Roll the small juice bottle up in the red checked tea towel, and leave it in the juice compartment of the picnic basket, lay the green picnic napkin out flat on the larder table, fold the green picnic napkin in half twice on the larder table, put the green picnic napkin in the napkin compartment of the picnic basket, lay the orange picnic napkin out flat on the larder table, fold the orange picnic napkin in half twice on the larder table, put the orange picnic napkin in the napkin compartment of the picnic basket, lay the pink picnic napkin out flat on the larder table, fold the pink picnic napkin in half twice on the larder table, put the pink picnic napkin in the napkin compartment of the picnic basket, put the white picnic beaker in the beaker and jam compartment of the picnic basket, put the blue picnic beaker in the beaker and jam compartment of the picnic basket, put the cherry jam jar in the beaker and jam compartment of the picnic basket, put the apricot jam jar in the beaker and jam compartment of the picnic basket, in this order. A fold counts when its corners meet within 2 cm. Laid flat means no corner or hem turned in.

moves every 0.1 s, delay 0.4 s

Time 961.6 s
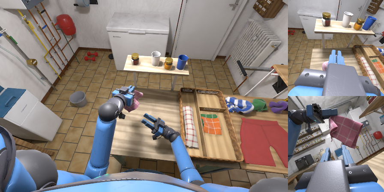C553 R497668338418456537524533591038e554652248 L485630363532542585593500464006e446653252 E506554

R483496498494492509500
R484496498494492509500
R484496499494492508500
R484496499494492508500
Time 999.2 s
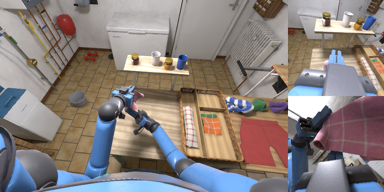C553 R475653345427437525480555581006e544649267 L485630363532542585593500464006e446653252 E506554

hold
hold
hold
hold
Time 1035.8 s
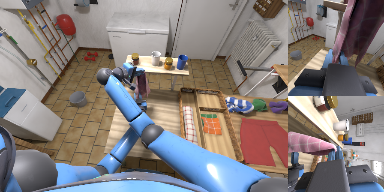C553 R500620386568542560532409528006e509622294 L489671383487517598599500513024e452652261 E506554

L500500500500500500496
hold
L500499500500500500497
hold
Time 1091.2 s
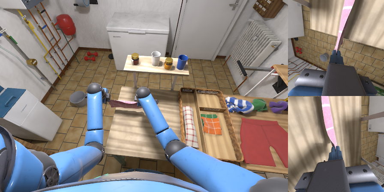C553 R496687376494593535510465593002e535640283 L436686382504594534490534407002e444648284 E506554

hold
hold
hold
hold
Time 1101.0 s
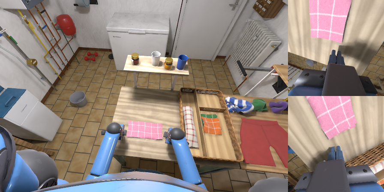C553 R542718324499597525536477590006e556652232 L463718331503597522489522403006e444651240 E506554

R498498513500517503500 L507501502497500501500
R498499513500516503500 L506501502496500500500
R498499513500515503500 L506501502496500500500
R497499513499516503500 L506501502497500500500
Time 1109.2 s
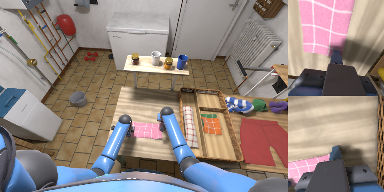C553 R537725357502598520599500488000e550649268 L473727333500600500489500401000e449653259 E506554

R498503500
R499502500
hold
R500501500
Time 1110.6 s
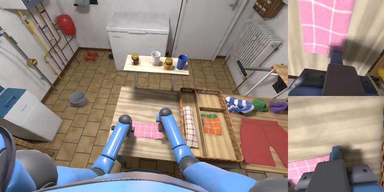C553 R535727356502598520599500489000e549649269 L473727333500600500489500401000e449653259 E506554

hold
R501502500
R502502500
R504502500
R504502500
R504502500
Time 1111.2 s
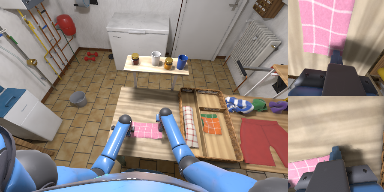C553 R535727357502598520599500489000e549649269 L473727333500600500489500401000e449653259 E506554

R505502500
R505502499
R504502499
R504502499
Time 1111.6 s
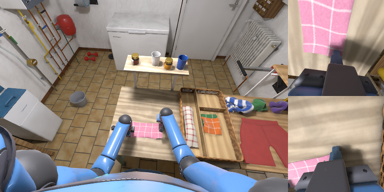C553 R536727357502598520599500489000e550649269 L473727333500600500489500401000e449653259 E506554

R505502500
R505503500
R504502499
R504502499
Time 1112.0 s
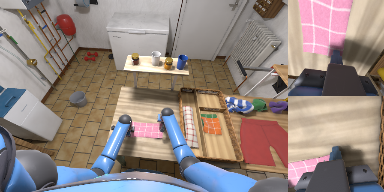C553 R537727357502598520599500489000e550649269 L473727333500600500489500401000e449653259 E506554

hold
hold
hold
R502503500
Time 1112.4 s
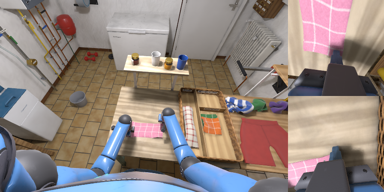C553 R539727357502598520599500489000e550649268 L473727333500600500489500401000e449653259 E506554

R503503500
R504502499
R505502499
R505503500
R505503500
R504502499
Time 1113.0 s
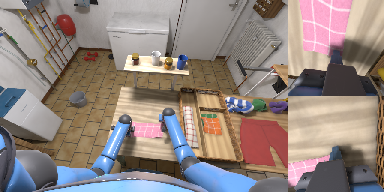C553 R540727357502598520599500489000e551649268 L474727333500600500489500401000e449653259 E506554

hold
hold
R502502500
hold
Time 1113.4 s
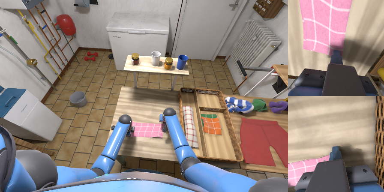C553 R541727357502598520599501489000e551649268 L474727333500600500489500401000e449653259 E506554

hold
L499502500
hold
R502500500 L499500500
R502497500 L498497500
R501494501 L498493501
R500492501 L498491502
R500492500 L497491504
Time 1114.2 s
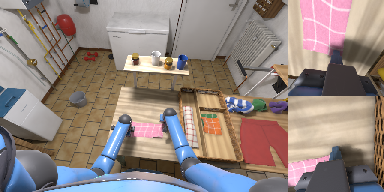C553 R541727356502598520599500489000e551649268 L473727333501600500489500401000e449653259 E506554

R501492501 L496491506
R501493502 L496492507
R501494502 L496494507
R501495502 L496495505
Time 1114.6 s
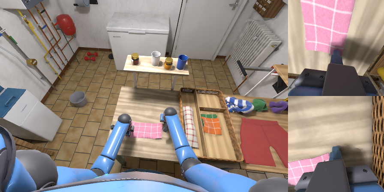C553 R542725356502598520599500489000e551649267 L473725333500600500489500401000e448653258 E506554

R501497501 L497495503
R501498500
R500499499 L500499501
hold
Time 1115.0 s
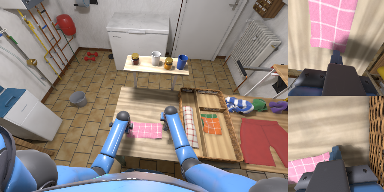C553 R542722357502598520599500489000e551649267 L471721336500600500489500401000e449652260 E506554

hold
hold
hold
L501500500
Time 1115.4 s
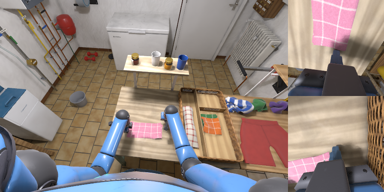C553 R542721357502598520599500489000e551649267 L470720337500600500489500401000e449652261 E506554

R498500500 L503500502
R497500500 L505500505
R494501500 L509500508
R492501500 L513500510
R492502500 L514500512
R492502500 L513502512
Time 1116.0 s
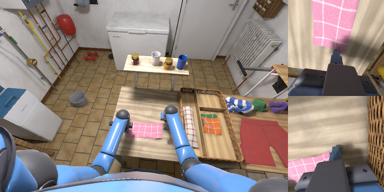C553 R542721357502598520599500489000e551649267 L471720338500600500489500401000e449652261 E506554

R492501500 L512502511
R492501500 L512501510
R493502500 L511502509
R493503500500501500500 L510503508
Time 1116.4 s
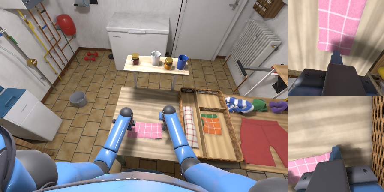C553 R539722357502598520599500489000e550649267 L476720343500600500489500401000e452652268 E506554

R494504500 L509504506
R496504499 L507505506
R498504499 L505506504
R498504500 L503505503
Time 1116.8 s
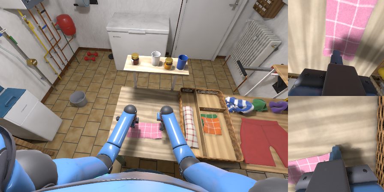C553 R536723357502598520599500489000e549649268 L481721347500600500489500401000e454651272 E506554

R498504500 L501505501
R499504500 L500505500
R500503500 L500504500
R500502500 L500503500
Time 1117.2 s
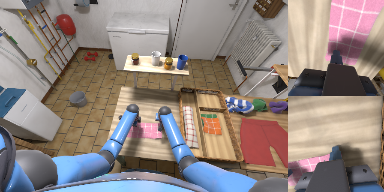C553 R534725357503598520599500488000e549649269 L485724349500600500489500401000e456650276 E506554

hold
hold
hold
L500500500
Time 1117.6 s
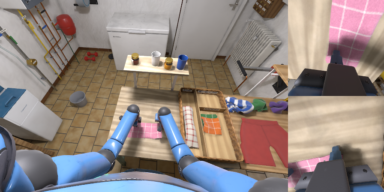C553 R533726357503598520599500488000e548648269 L485726350500600500489500401000e456649277 E506554

R500500500 L500501500
R500501500 L500501500
R500501501 L500501500
R500501501 L500502500
R500502500
L500501500
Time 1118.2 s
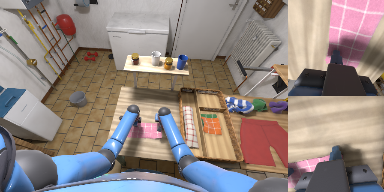C553 R533727357503598520599500488000e548648269 L485727350500600500489500401000e456649277 E506554

hold
hold
hold
hold
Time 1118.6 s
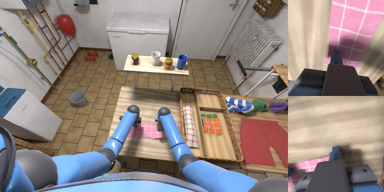C553 R533727358503598520599500488000e548648270 L485727350500600500489500401000e456649277 E506554

R501501499
R503501499
R504502499
R504502499
R504502498
R504502498
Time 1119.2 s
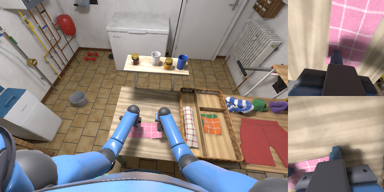C553 R533727358503598520599500488000e548648270 L485727350500600500489500401000e456649277 E506554

R503502498
R503502498
R504502498
R504502498
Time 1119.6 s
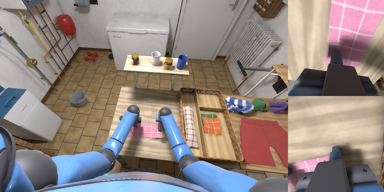C553 R535727357502598520599500488000e549648270 L485727350500600500489500401000e456649278 E506554

R504502498
hold
R502502499
hold
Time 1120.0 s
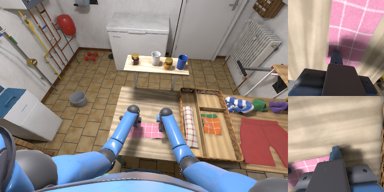C553 R536727357502598520599500488000e549649269 L485727350500600500489500401000e456649278 E506554

hold
hold
hold
hold
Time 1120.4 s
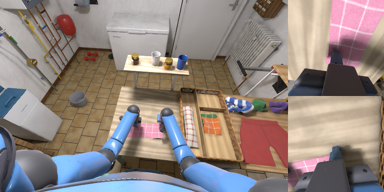C553 R537727356502598520599500488000e550649268 L485727350500600500489500401000e456649277 E506554

R501501499
hold
R501500500
R501499500
R500498500
R500496500
R500494499
R501492498
R501490497
R501488497
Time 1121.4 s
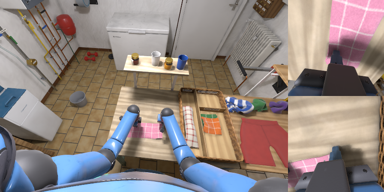C553 R537727356503598520599500488000e550649268 L485727350500600500489500401000e456649277 E506554

R501488496
R502489496
R502492498
R501494499
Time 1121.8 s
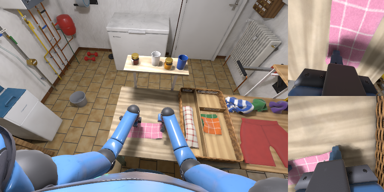C553 R538723355503598520599500488000e550650266 L485727350500600500489500401000e456649277 E506554

hold
R500499500
hold
hold
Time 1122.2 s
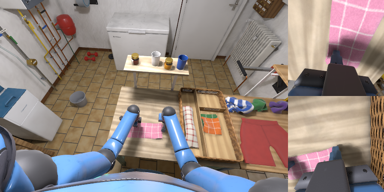C553 R538719354503598520599500488000e551650263 L485727350500600500489500401000e456649277 E506554

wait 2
R499500500 L500498500
L500496500
L500493500500499500500
R499500500 L499491501501497500500
R499501501 L499492502501493499500
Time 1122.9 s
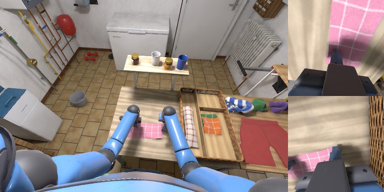C553 R538718353503598520599500488000e551650263 L485727350500600500489500401000e456649277 E506554

R499502501 L498495503501489499500
R499501501 L498496504502486499500
R498501501 L497496505502485499500
R498501502 L497496505502484499500
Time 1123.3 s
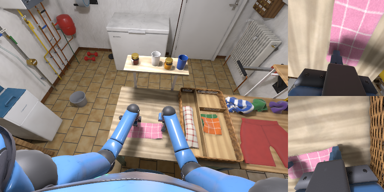C553 R538718353503598520599500488000e551650263 L484724350500600501493501400000e456650276 E506554

L497496506503483499500
R499501501 L497496505503483499500
R499501501 L497496504502484499500
R498501501 L497497504502484499500
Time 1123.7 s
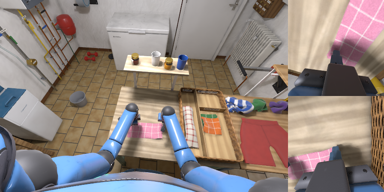C553 R537719354503598520599500488000e550650264 L483722352502600503514503401000e455650276 E506554

R498502501 L497497505502484499500
R499502501 L498498505502484499500
R499502501 L498499505502484498500
R498502500 L498501504502484498500
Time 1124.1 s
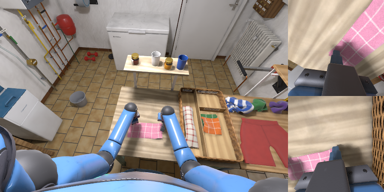C553 R537719355503598520599500488000e550650265 L482720354502600508539506408000e454650275 E506554

R498502500 L498502504502484498500
R498502501 L498502503502484497500
R498502501 L497502503501484497500
R498502501 L497503504501484497500
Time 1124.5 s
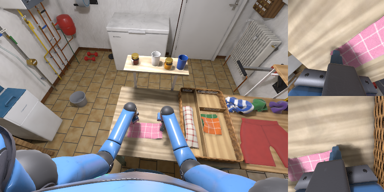C553 R536720355503598520599500488000e550650266 L481720357502599512564508423000e454650275 E506554

R499503501 L498502505502484497500
R499503501 L497502504502484497500
R499502500 L497502503502484498500
R498502500 L497502504502484498500
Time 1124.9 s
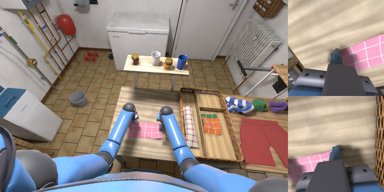C553 R535721356503598520599500488000e550649266 L480721358503599514579506439000e454650275 E506554

R498502501 L498503504501484497500
R499502501 L498503504501485497500
R499503501 L498502504502486497500
L498501503501489498500
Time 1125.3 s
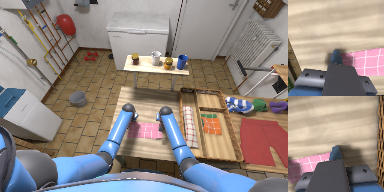C553 R535723356503598520599500488000e549649267 L479722360503598518592504461000e453650274 E506554

R500501500 L499500501501492499500
R500501500 L500500500501495499500
R499500500 L500500500
hold
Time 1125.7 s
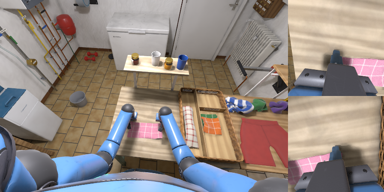C553 R534724356503598520599500488000e549649268 L477723362503598520599501483000e453650275 E506554

L500500500
hold
hold
hold
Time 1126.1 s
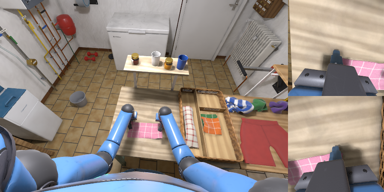C553 R534724357503598520599500488000e549649268 L477724362503598521599500489000e453650275 E506554

hold
R501501499 L500501499
R501502499 L499502499
R501502500 L499502498
R501503500 L499503497
R501504499 L500504498
R501504499 L500504499
R500503499500499500500 L500502499
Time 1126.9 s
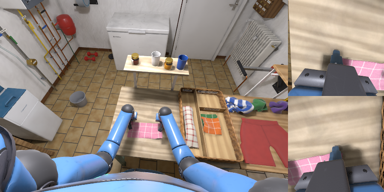C553 R534725356503598520599500488000e549649268 L477724362503598521599500489000e453650275 E506554

R500502500 L500502499
L500501500
hold
hold
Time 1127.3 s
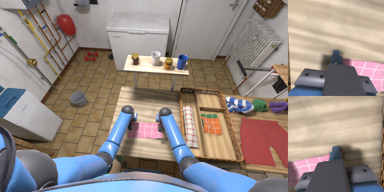C553 R535726356503598520599500488000e549649268 L477726361503598521599500489000e453650274 E506554

hold
R500500500 L500500500
R500501500 L500501500
R500502500
L500501501
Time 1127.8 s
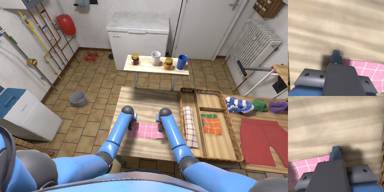C553 R535727356502598520599500489000e549649268 L477726361503598521599500489000e453650274 E506554

R500502500 L500502501
hold
hold
hold
L499502500
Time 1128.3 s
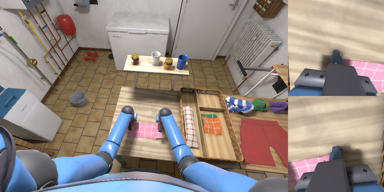C553 R535727356502598520599500489000e549649269 L477727361503598521599500489000e453650275 E506554

R501501500 L498502500
L498502500
R502502499 L497502500
L497502500
R502502499 L497502500
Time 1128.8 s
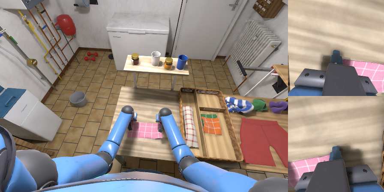C553 R535727357502598520599500489000e549649269 L477727362503598521599500489000e453650275 E506554

R502502499 L497502500
R502502498500500500500 L497502500499500501500
R502502498 L497502500
R503502499 L497502500
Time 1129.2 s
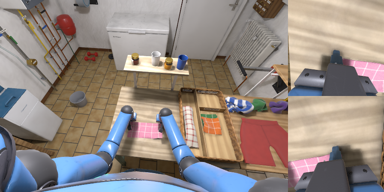C553 R535727356502598520599500489000e549649269 L476727362503598521599499489000e453650275 E506554

L497502500
R502502498 L497502500
L497502500
hold
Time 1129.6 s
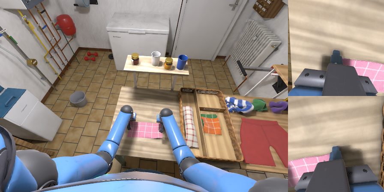C553 R536727356502598521599500489000e550649268 L475727362502598521599500489000e453650275 E506554

R501502500
hold
hold
hold
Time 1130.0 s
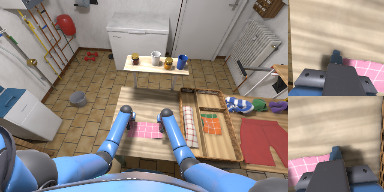C553 R536727356502598521599500489000e550649267 L474727362502598521599500489000e453650275 E506554

hold
R502502500 L498503500
L497502500
R502502499 L497502499
R502502499
R503502500 L498503500
L498503500
L498502499
